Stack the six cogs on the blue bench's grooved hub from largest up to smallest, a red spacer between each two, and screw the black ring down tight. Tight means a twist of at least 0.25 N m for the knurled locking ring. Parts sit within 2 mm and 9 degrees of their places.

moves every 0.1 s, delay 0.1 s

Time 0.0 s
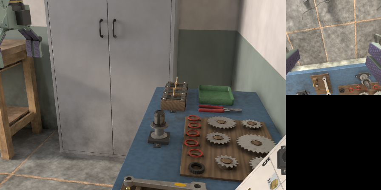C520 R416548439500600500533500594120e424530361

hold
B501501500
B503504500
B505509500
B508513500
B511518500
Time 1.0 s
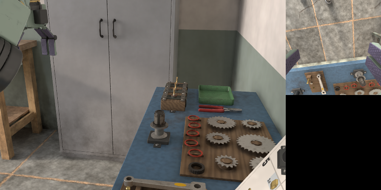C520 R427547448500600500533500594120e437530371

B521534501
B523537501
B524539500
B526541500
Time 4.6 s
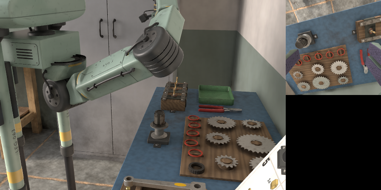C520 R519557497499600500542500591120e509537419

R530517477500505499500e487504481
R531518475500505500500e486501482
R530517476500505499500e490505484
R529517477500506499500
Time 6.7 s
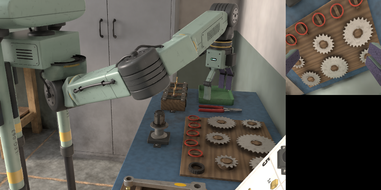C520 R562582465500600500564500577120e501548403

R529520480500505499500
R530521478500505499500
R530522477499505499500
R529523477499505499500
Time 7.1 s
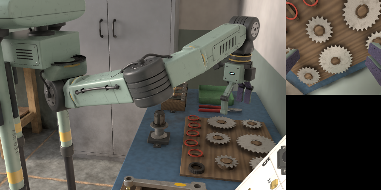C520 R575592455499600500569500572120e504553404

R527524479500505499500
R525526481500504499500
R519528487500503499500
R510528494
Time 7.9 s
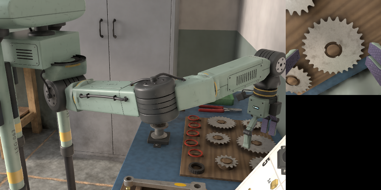C520 R588612445500600500575500567120e508563405

hold
hold
R499501500
hold
R499502501
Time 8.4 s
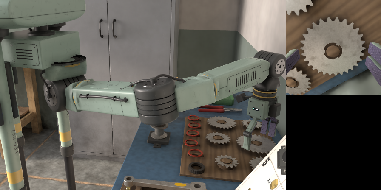C520 R588612445500600500575500567120e508563404

R499502501
R499502501
hold
R500501500
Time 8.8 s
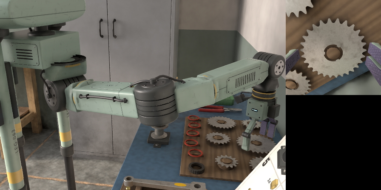C520 R588613446500600500575500567120e508563404

hold
hold
hold
R500501500
hold
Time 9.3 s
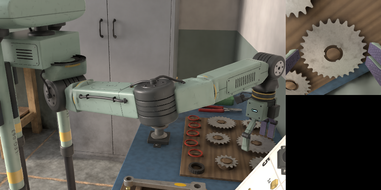C520 R588613446500600500575500567120e508563404

R500502500
R500502500
R500503500
R501503500
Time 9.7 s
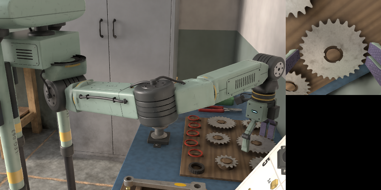C520 R588614446500600500575500567120e508564404

R501503500
R500502500
hold
hold
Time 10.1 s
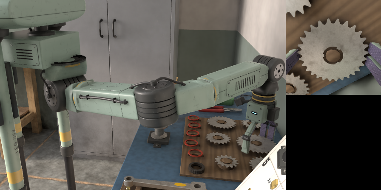C520 R588615445500600500575500567120e508564404

R500500500500500500480
hold
hold
hold
hold
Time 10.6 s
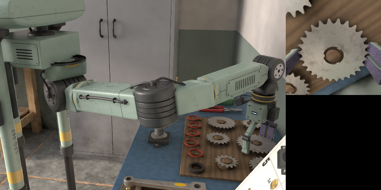C520 R588615445500600500575500567116e508564404

hold
hold
hold
R500495500
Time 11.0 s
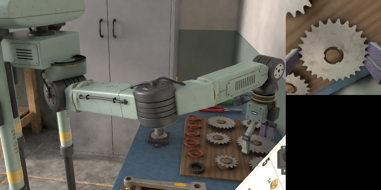C520 R588615445500600500575500567116e508564404

R501489500
R501483499
R499478499500499500500
R497474500500497500500
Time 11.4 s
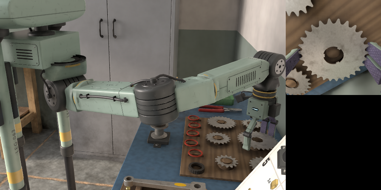C520 R588611445500600500575500567116e508562405

R494472501500494500500
R487472503499492501500
R481475504499492500500
R473479505500491500500
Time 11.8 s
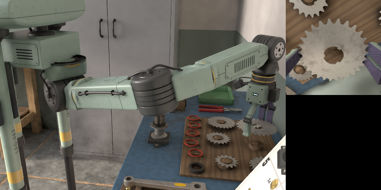C520 R585599446500600500569500573116e506556405

R466484505501491501500
R462489506500490501500e479492483
R460493507500490501500e475484484
R459496508500490501500e475486485
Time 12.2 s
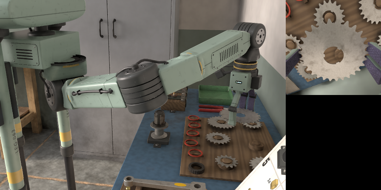C520 R568592449501600500556500583116e495550396

R459496508501489501500e477494485
R458496507501489501500
R457494506500489501500
R458494507500489501500
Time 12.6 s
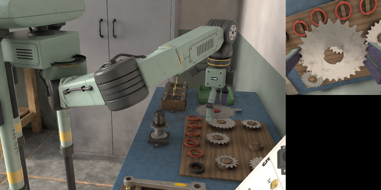C520 R550590452501600500542500591116e485548390

R459495508500490502500
R460497509500490502500
R463498511501490501500
R465499512501491501500
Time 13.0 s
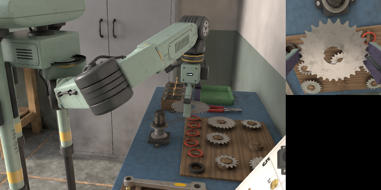C520 R532588455501600499526500596116e478549386

R466500511500492501500
R470500511500493501500
R473502510501495501500
R480508507
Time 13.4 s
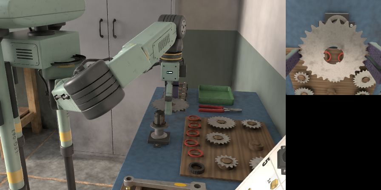C520 R518588460501600499515500599116e475549384

R487513505
R494514503
R498512502
R500507501500499500500
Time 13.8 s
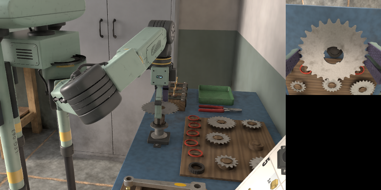C520 R513593462500600500514500599116e475552383

hold
R500500500500500500500
hold
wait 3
R500500500e498497500
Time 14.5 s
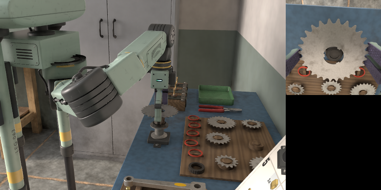C520 R513595462500600500513500599116e475552383

R500501500
hold
R500500501
hold
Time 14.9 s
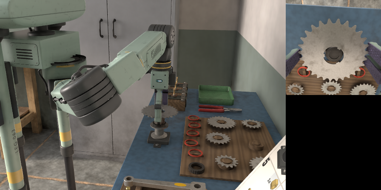C520 R513595462500600500514500599116e474552383

hold
hold
R500500500
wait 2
R500500500
R500501500
hold
R500501500
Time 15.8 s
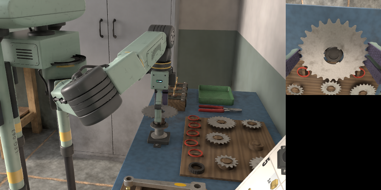C520 R513596463500600500513500599116e475552383

R500502500
R500502500
R500501500
R500501500
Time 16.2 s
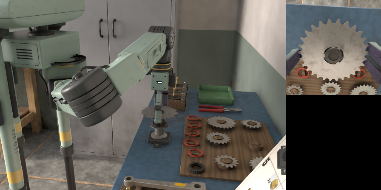C520 R513596463500600500513500599116e475552383

hold
hold
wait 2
R499500500
hold
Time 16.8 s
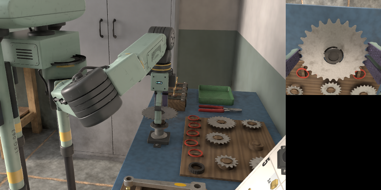C520 R513597463500600500513500599116e475552383

R500501500
hold
R500501500
hold
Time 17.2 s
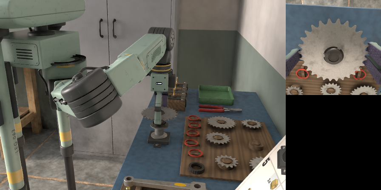C520 R513597463500600500513500599116e475553383

R500501500
hold
hold
hold
R500501501
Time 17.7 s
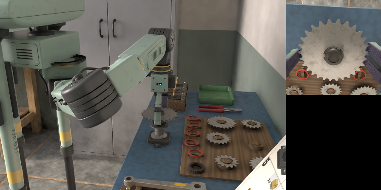C520 R513598463500600500513500599116e475553383

R500502501
R500502500
R500502500
R500503500
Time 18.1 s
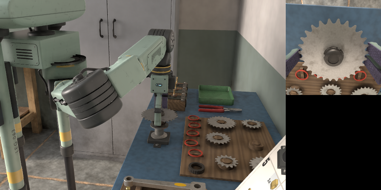C520 R513599463500600500513500599116e475553383

R500504500
R500505500
R500505500
R500505500
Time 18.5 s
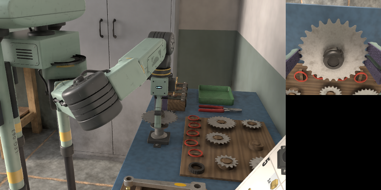C520 R513601463500600500514500599116e475554382

R500505500
R500505500
R500505499
R500505500
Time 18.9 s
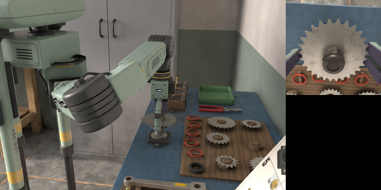C520 R513603463500600500513500599116e475556382

R500504500
R500502500
R500501500
hold
